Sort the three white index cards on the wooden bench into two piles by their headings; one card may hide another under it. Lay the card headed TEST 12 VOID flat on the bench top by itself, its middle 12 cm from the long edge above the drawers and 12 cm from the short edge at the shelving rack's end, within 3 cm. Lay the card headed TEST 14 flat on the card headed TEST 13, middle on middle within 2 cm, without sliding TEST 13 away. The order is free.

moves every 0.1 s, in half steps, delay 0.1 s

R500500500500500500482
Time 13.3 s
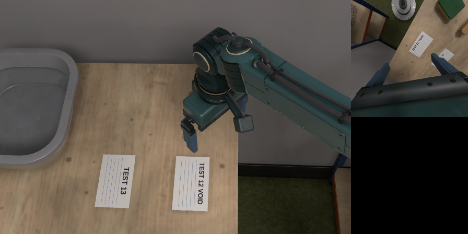C559 R507693360500600500424500435110

R498506498500506500500
R493514497500514500500
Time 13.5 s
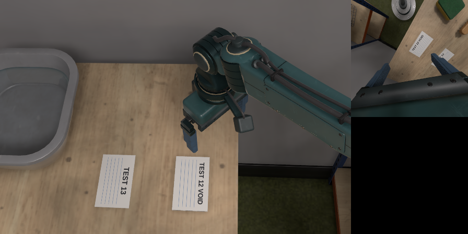C559 R507693360500600500424500435110

R484528493500520500500
R477544488500526500500
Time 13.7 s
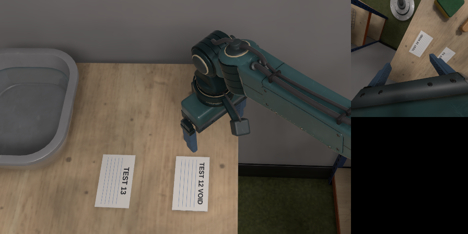C559 R506695360500600500420500440092

R473558485500530500500
R468568484500534500500
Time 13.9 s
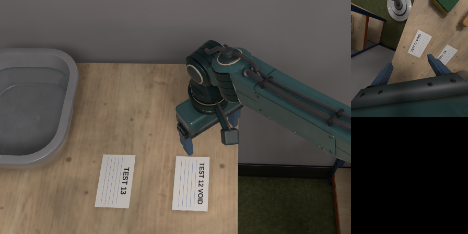C559 R503700358500600500415500448092

R466572482500536500500
R466574484500538500500
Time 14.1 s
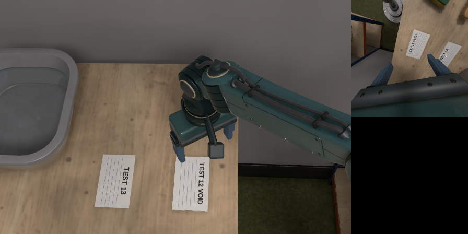C559 R499709356500600500408500462092

R469574486500538500500
R471574485500538502500
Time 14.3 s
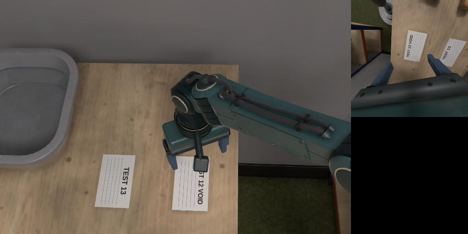C559 R496715355501600500404501472092

R477568486500536502500
R482558491500532500500
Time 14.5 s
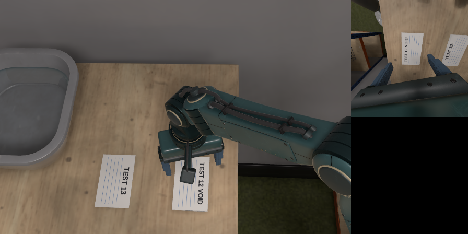C559 R494722354500600500401500485092

R489546494500528500500
R493534497500526500500
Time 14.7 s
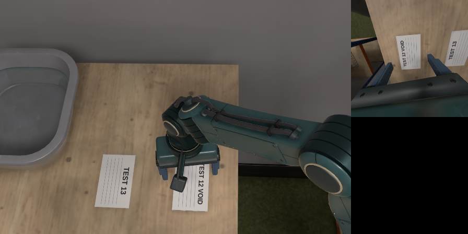C559 R492728353501600500400501496092

R496522499500520500500
R498514500
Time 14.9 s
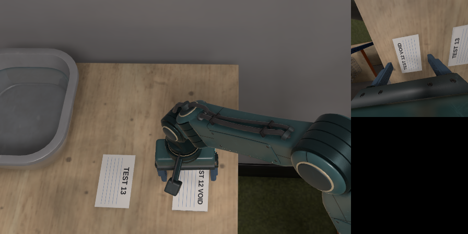C559 R491731353500600500400500505092

R500508500500504500500
hold
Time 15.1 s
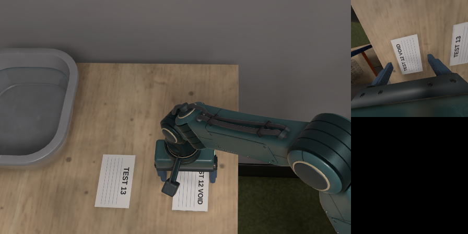C559 R491732353501600500400501507092

hold
R500500500
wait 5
R503512504
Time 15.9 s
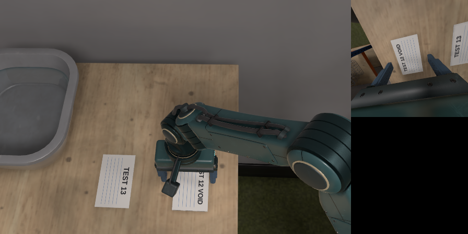C559 R491733353501600500400501508092

R505524505
R505532505
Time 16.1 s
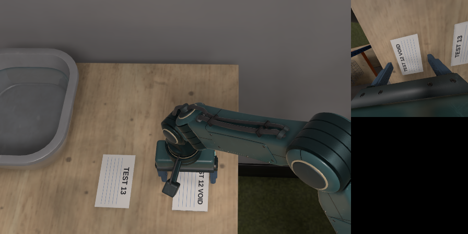C559 R492735353501600500400501508092

R503534504
R502530502
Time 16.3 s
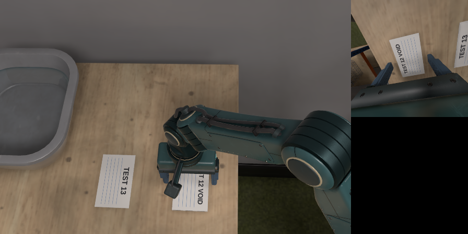C559 R492737353501600500400501508092

R502522500
R500512500
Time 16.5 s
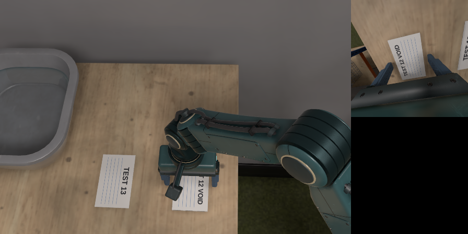C559 R492740354501600500400501508092

R500508500
hold
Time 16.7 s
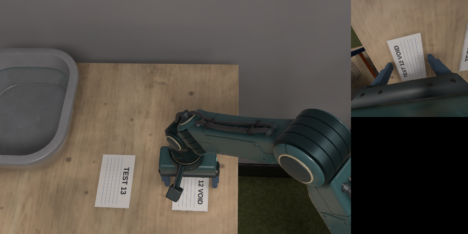C559 R492742354501600500400501508092

R500502500
hold
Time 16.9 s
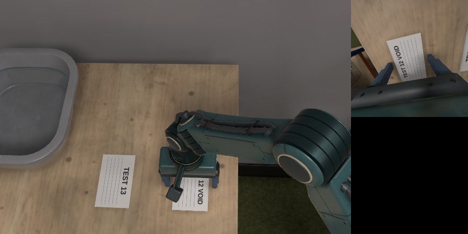C559 R492742354501600500400501508092

hold
R500500500500500502481
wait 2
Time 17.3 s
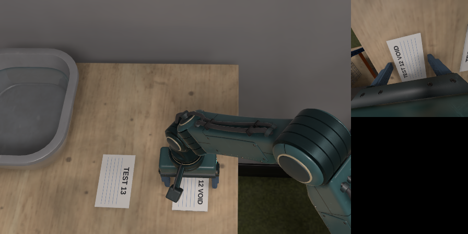C559 R492742354500600500400500508092

hold
hold
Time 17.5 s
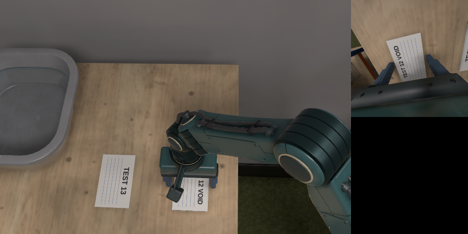C559 R492742354500600500400500508075

hold
R500494500
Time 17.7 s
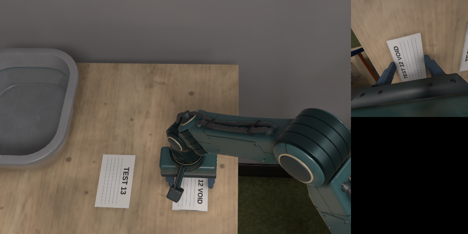C559 R492742354500600500400500508074

R500484502
R498470513
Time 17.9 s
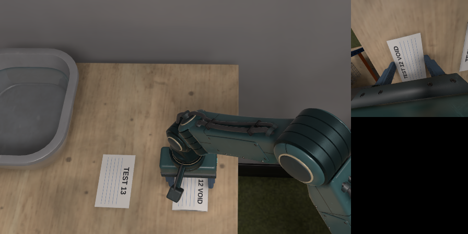C559 R492741354500600500400500508074

R499458529
R499460537
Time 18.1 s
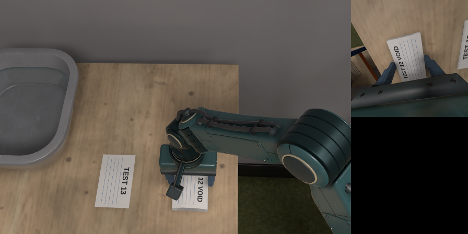C559 R492739354500600500400500508074

R500474533
R500488522
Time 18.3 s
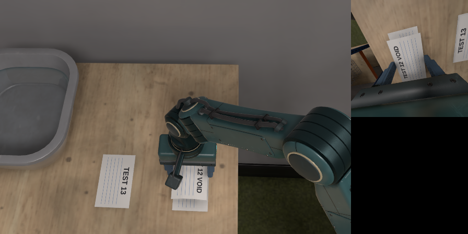C559 R492734359500600500400500508074

R500496510
hold
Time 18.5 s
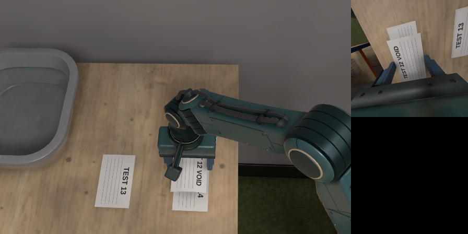C559 R492733361500600500400500508074

hold
R499498518
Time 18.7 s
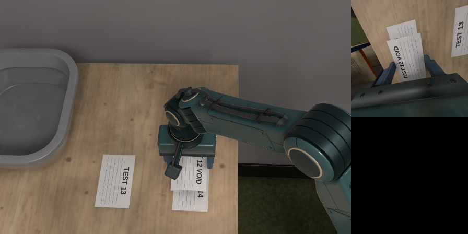C559 R492733361500600500400500508074

R500496541
R499496569
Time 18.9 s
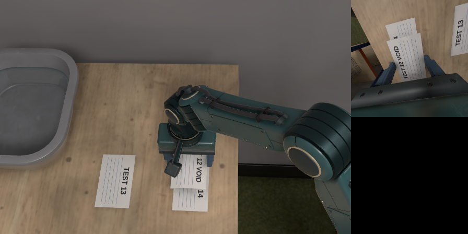C559 R492732365500600500400500508074

R497498592
R498500606
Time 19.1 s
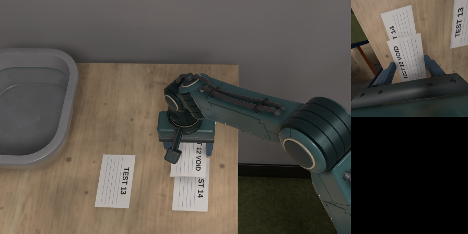C559 R492732371500600500400500508074

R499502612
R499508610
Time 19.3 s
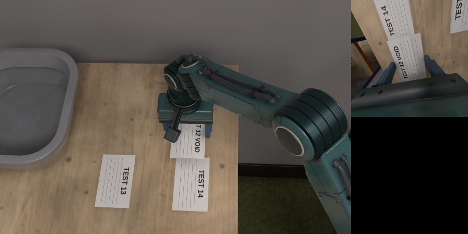C559 R492732382500600500400500508074

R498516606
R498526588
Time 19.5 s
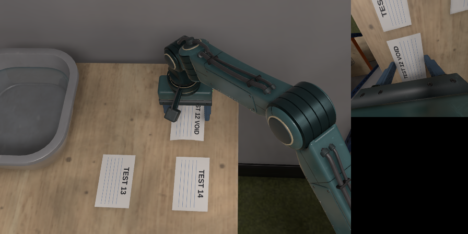C559 R492733396500600500400500508073

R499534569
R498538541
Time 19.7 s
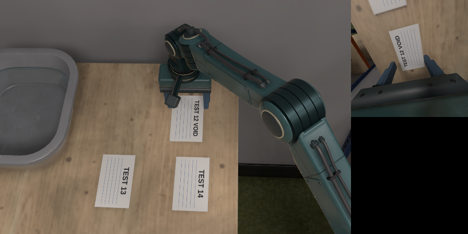C559 R492736402500600500400500508073

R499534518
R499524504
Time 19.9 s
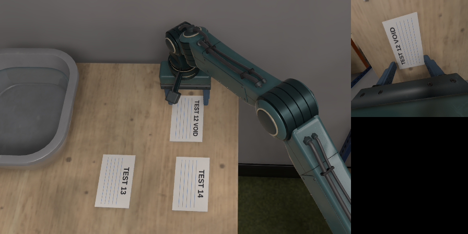C559 R492740405500600500400500508073

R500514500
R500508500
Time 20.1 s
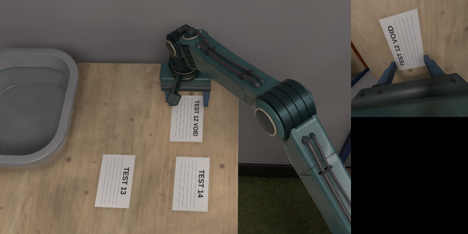C559 R492742406500600500400500508073

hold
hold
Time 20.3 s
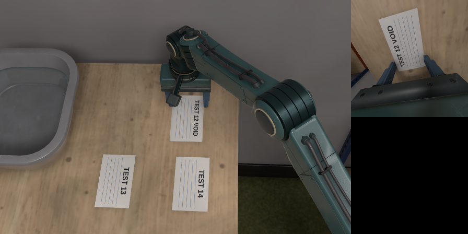C559 R492742406500600500400500508073

R498488490500500500519
R498476478
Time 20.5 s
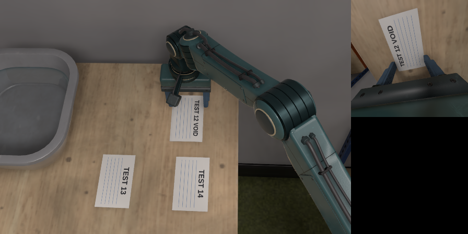C559 R492742406500600500400500508073

R495472462
R495480454
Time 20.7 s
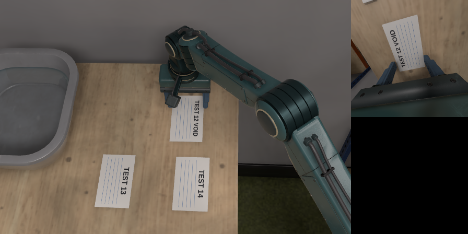C559 R491739402500600500400500508081

R496488458
R497494472
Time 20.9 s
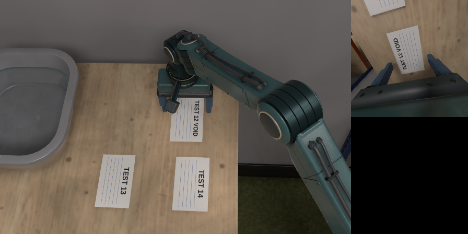C559 R491737397500600500400500508092

R500498488
R501500496
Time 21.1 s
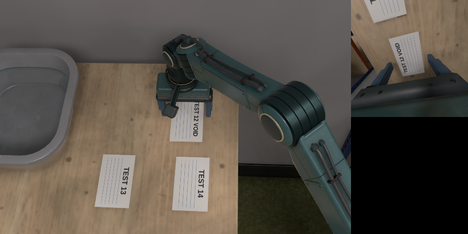C559 R490737396500600500400500508092

hold
R500500500
hold
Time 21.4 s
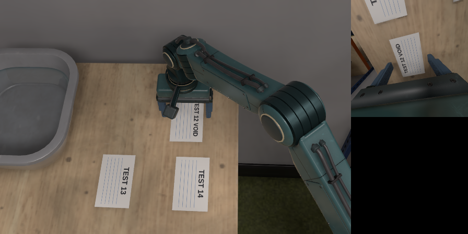C559 R491737395500600500400500508092

R500506502
R502516502
R502522502
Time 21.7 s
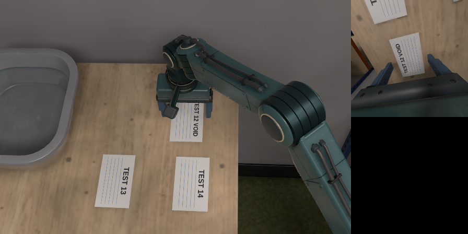C559 R491738396500600500400500508092

R500522502
R500518502
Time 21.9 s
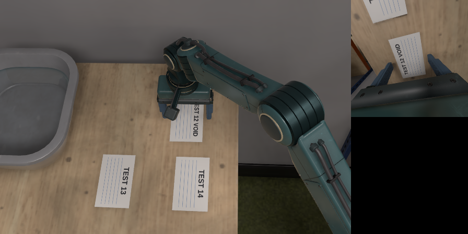C559 R491740396500600500400500508092

R500514500
hold
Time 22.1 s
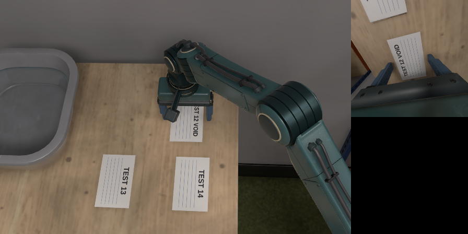C559 R491741396500600500400500508092

hold
R500500500
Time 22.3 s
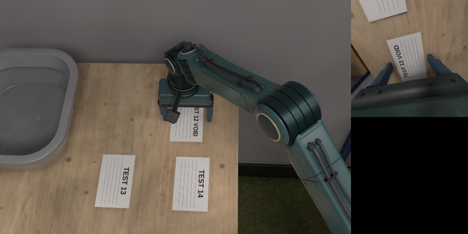C559 R491742396500600500400500508092

hold
hold
R500500500500500500481
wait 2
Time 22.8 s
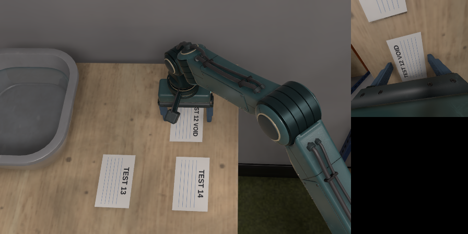C559 R491742396500600500400500508085

hold
hold
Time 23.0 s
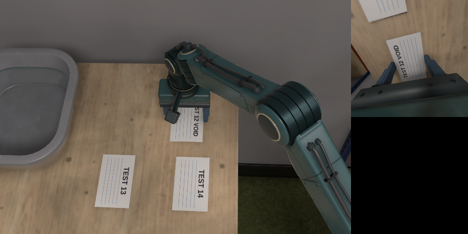C559 R491742396500600500400500508075

hold
R500494502
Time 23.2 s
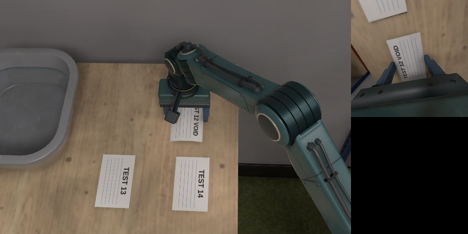C559 R491742396500600500400500508074

R501482504
R500474512
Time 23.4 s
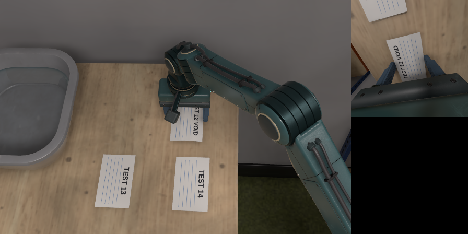C559 R491742396500600500400500508074

R501476518
R501484518
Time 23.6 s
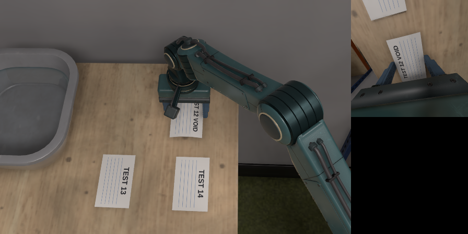C559 R491739397500600500400500508074

hold
hold
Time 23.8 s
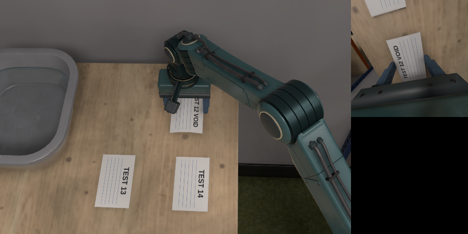C559 R491737399500600500400500508074

hold
R501500518
R502502534
